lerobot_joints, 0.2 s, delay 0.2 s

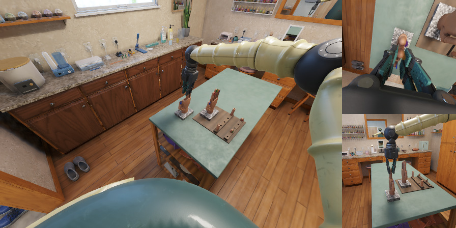R joints 113 -16 65 67 -56 -69 -101, 696 404 210, 2 7 -100, -11 -99 -7, 16. Torso joints 655. Base. Camera 111 51 685, 54 45 -71, 64 -77 0
{"j1.pos": 113.3, "j2.pos": -15.9, "j3.pos": 65.5, "j4.pos": 67.3, "j5.pos": -55.6, "j6.pos": -68.9, "j7.pos": -100.6, "grip.pos": 14, "t1.pos": 654.6, "forward.pos": 0.0, "left.pos": 0.0, "turn_left.pos": 0.0}

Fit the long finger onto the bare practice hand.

{"j1.pos": 113.1, "j2.pos": -16.0, "j3.pos": 65.7, "j4.pos": 66.9, "j5.pos": -55.1, "j6.pos": -69.3, "j7.pos": -100.9, "grip.pos": 30, "t1.pos": 654.4, "forward.pos": 0.1, "left.pos": 0.0, "turn_left.pos": 0.0}
